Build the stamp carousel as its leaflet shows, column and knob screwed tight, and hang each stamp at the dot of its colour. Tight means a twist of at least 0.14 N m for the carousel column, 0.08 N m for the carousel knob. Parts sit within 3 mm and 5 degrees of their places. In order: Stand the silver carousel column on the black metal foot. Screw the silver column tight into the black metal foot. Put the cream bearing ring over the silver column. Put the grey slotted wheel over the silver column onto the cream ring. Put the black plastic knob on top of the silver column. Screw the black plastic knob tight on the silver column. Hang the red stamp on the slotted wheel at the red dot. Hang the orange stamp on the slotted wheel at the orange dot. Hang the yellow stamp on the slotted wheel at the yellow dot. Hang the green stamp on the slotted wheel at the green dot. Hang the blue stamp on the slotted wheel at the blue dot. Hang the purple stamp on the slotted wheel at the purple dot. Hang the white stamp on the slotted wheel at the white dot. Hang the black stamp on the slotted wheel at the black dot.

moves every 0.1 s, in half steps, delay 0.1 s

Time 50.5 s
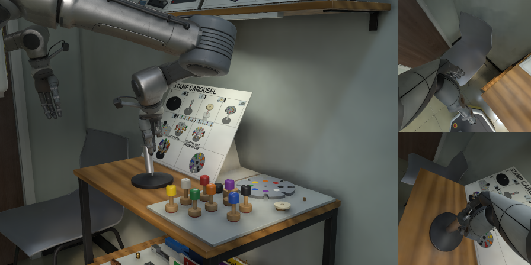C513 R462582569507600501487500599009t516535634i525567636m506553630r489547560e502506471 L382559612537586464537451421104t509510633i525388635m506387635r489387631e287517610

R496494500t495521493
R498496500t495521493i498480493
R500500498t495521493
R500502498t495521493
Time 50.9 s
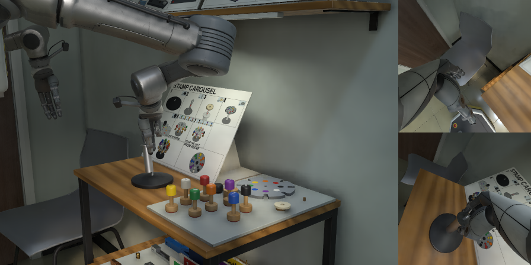C513 R462582569507600501487500599009t516535634i528567636m506553630r489547560e502506471 L382559612537586464537451421104t509510633i525388635m506387635r489387631e287517610

R500502498t495521493i495481493
R500502498t495521493
R500502496t495521493
R503502494t495521493
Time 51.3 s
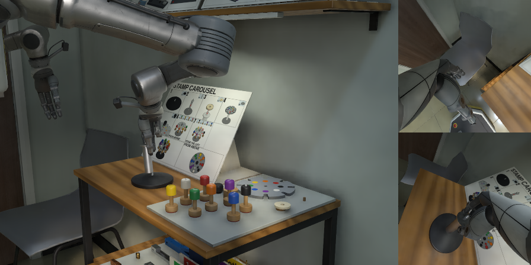C513 R461583569507600501487500599009t516535634i526567636m506553630r489547560e502506472 L382559612537586464537451421104t509510633i525388635m506387635r489387631e287517610

R502500496t495521493
R502498498t495520493i497480492
R504498500t495520493
Rt495521493
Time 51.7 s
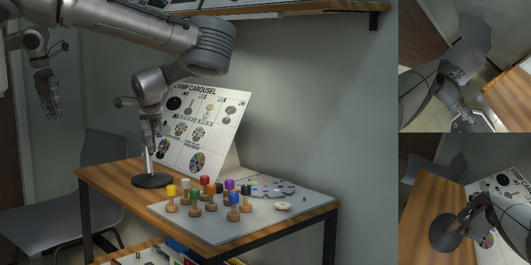C513 R462583569507600501487500599009t516535634i527566636m506553630r489547560e502506472 L382559612537586464537451421104t509510633i525388635m506387635r489387631e287517610

R500496500t495521493i495481493
R498498498t495521493
Rt495521493
R498500496t495521493
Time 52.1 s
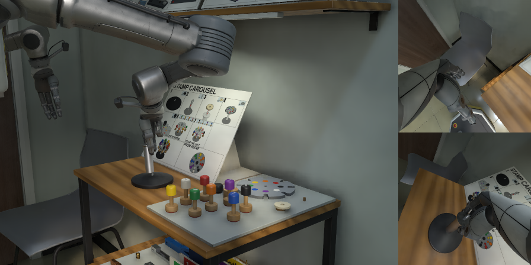C513 R462583570507600501487500599009t516535634i526567636m506553630r489547560e502506472 L382559612537586464537451421104t509510633i525388635m506387635r489387631e287517610

R498502496t495520493
Rt495520493
R500502498t495520493
Rt495521493
